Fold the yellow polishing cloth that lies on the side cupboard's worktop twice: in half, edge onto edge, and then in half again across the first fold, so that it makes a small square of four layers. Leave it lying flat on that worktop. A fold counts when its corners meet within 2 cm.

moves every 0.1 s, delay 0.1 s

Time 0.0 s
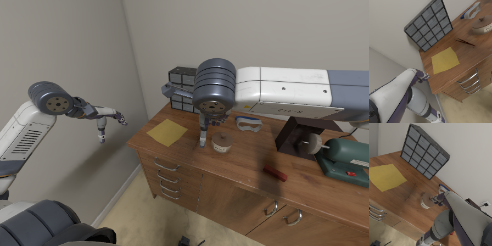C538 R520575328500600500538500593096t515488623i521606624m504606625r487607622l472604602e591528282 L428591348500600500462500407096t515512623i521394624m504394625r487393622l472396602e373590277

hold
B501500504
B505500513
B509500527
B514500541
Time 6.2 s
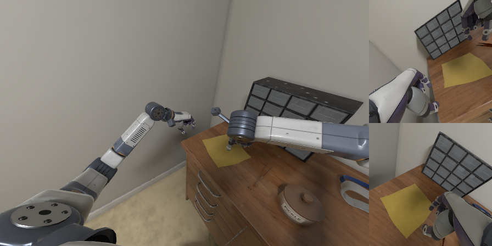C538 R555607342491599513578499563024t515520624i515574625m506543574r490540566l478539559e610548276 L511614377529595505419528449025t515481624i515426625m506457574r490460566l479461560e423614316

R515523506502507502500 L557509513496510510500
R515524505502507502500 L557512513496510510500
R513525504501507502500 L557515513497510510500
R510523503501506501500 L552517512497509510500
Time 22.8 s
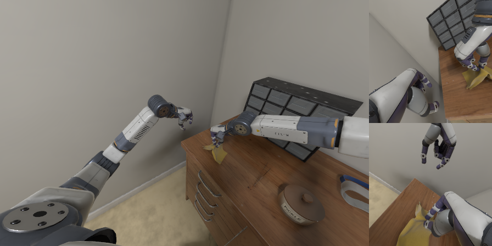C538 R541624360500600500449500586000t514529624i518543623m507545563r490543556l478542551e602545281 L505608378518598511436521426024t515480625i515426625m506457574r490460566l479461559e422611318

hold
R502495496500502500500
R506486489499506499500e503478492
R512480477498509499500e508468484
R518481463498510499500
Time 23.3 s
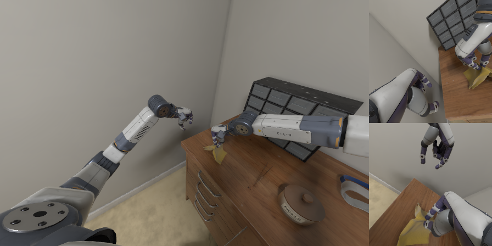C538 R542622358500600499452501588000t514529624i518543623m507545563r490543556l478542551e603542280 L505608378518598511436520426024t515480625i515426625m506457574r490460566l479461559e422611318

R523487455497510499500
R524491452497510499500i506474483
R522496458497510499500
R516499469497510499500
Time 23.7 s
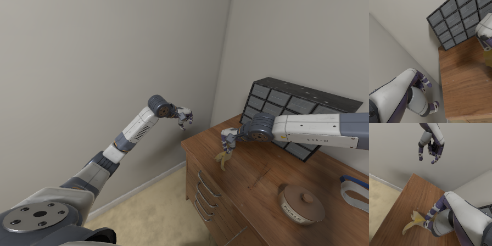C538 R550615342501600496465504594000t514529624i518543623m507545563r490543556l478542551e611530269 L505608378518598511436521426024t515480625i515426625m506457574r490460566l479461559e422611319

R510500482498508499500
R504501492
hold
R500500500499500500500
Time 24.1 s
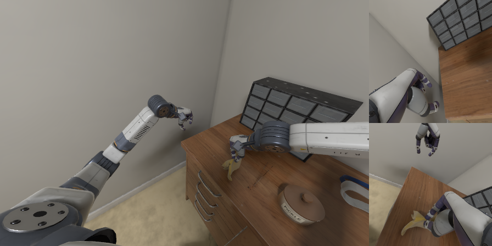C538 R554615333502600494475506597000t514529624i518543623m507545563r490543556l478542551e615528262 L505608378518598511436521426024t515480625i515426625m506457574r490460566l479461559e422611319

hold
hold
hold
hold
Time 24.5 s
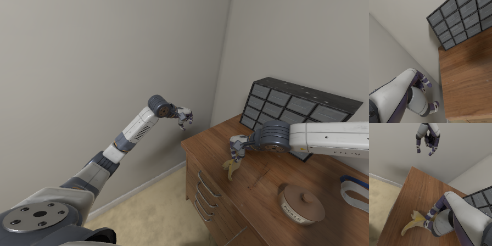C538 R554615333502600493475507597000t514529624i518543623m507545563r490543556l478542551e615528262 L505608378518598511436521426024t515480625i515426625m506457574r490460566l479461559e422611318

hold
hold
hold
hold
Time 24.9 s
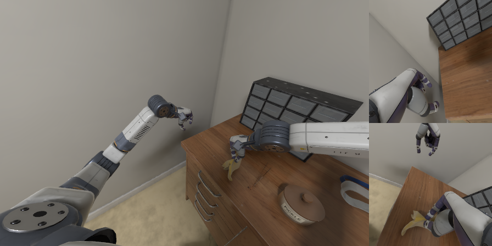C538 R554615333502600493475507597000t514529624i518543623m507545563r490543556l478542551e615528262 L505608378518598511436521426024t515480625i515426625m506457574r490460566l479461559e422611318

hold
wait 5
R497502511494500498500e490503514
R493504522487500496500e481510527
R488508531483500495500e471516537
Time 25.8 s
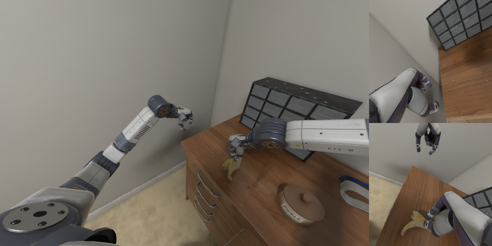C538 R554616336503599488475512596000t514529624i518543623m507545563r490543556l478542551e613528265 L505608378518598512436521426024t515480625i515426625m506457574r490460566l479461559e422611319

R486512535483500496500
R485513538487500497500
R484514539491500498500e465531535
R485518538495500498500e468536530
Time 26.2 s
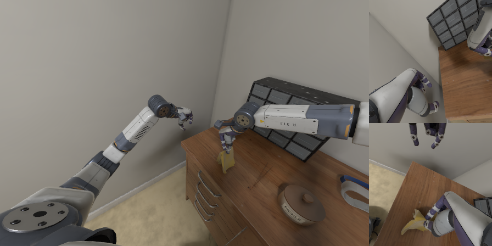C538 R549620348508594467476534591000t514529624i518543623m507545563r490543556l478542551e601536279 L505608378518598511436520426024t515480625i515426625m506457574r490460566l479461559e422611318

R486524536497500499500
R488528534
R489529532
R490526528
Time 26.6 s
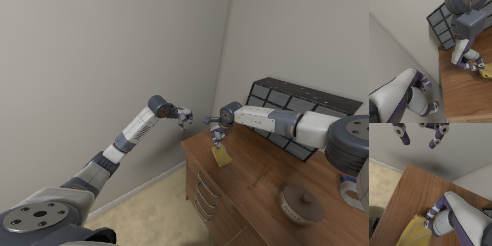C538 R543630362509592463476538589000t514530624i518543623m507545563r490543556l478542551e588551290 L505608378518598511436520426024t515480625i515426625m506457574r490460566l479461559e422611318

R492521523
R495514516e480522506 Le500501500
R497509510e489517503
hold
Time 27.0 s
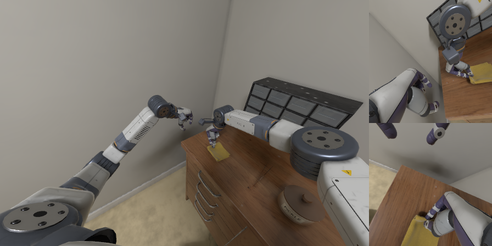C538 R540637371509592463476538589000t514530624i518543623m507545563r490543556l478542551e577561295 L505608378518598511436521426024t515480625i515426625m506457574r490460566l479461559e422611318

hold
hold
hold
R500500501
Rt504532488i504479487m500500501r500500501
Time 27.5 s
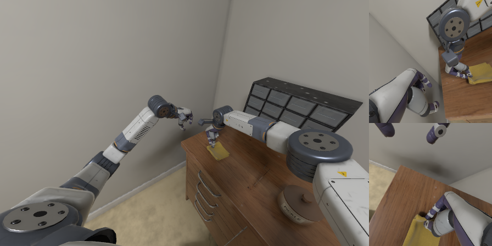C538 R540638372509593464477537590000t514530624i518543623m507545563r490543556l478542551e576564295 L505608378518598511436521426024t515480625i515426625m506457574r490460566l479461559e422611318

R500499501t502514496i500501499m500499505r500499502l501499503
R499497502t501492500i497528503m500499509r500498505l501498507e499504500
R499496503t501483500i497535502m499501508r500498508l500498505e498504500
R499493503501500500500t501478501i498533501m499500506e502502498
R498486504504500501500t500487500i499523500m500500502r500499505l500500502e509499497
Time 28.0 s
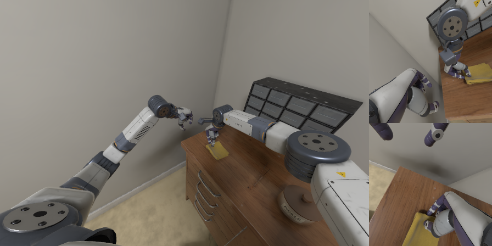C538 R540637372509593464477537590013t515525624i516562625m507544571r490541561l478540556e575565295 L505608378518598511436521426024t515480625i515426625m506457574r490460566l479461559e422611318

R499480502508501501500t500496500i499515500m500500501r500500502e521494494
R501472499511503502500i500502500m500500501
R503466494514506503500i500497500l501500501
R504465489517507503500
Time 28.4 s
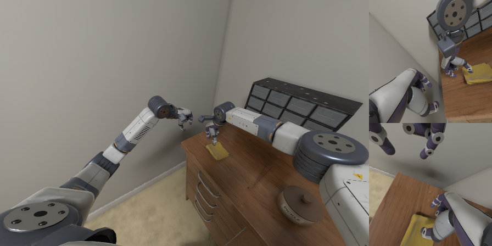C538 R539630373507596473478528593037t515513624i515585625m506544573r490540566l478540558e582563293 L505609378518598511436520426024t515480625i515426625m506457574r490460566l479461559e422611318

R505467485518507503500i500497500
R506469483518507503500l500500501
R505473483516506504500
R504479485513505503500
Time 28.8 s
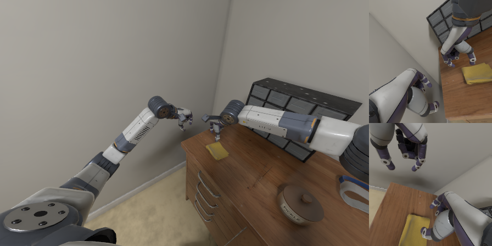C538 R541617369502600497487504599035t515513624i515581625m506544574r490540566l479539559e598551285 L505609378518598511436521426024t515480625i515426625m506457574r490460566l479461559e422611318

R503487489509504502500
hold
R500499499
hold
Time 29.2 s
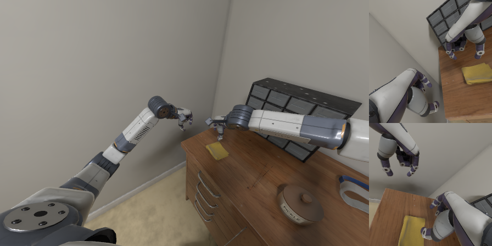C538 R542611365499599511492489599034t515513624i515580625m506544574r490540566l478539560e605548280 L505609378518598511436521426024t515480625i515426625m506457574r490460566l479461559e422611318

hold
hold
hold
hold
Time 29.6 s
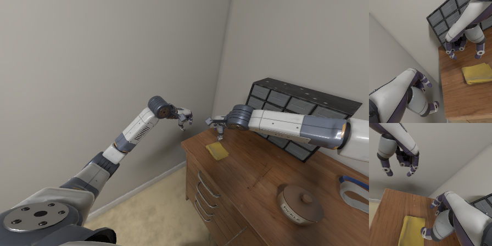C538 R542611365500599510492490599034t515513624i515580625m506544574r490540566l478539560e605548280 L505609378518598511436521426024t515480625i515426625m506457574r490460566l479461559e422611318

hold
hold
hold
hold
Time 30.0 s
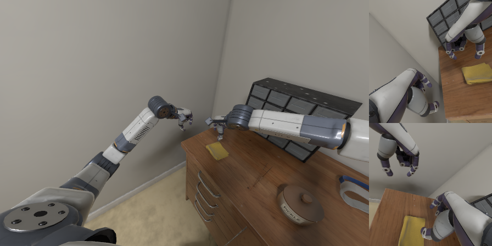C538 R542611365500599510492490599034t515513624i515580625m506544574r490540566l478539560e605548280 L505609378518598511436521426024t515480625i515426625m506457574r490460566l479461559e422611318

hold
hold
hold
hold
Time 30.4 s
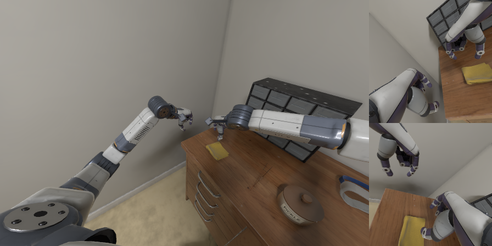C538 R542611365500599510492490599034t515513624i515580625m506544574r490540566l478539560e605548280 L505609378518598511436521426024t515480625i515426625m506457574r490460566l479461559e422611318

done
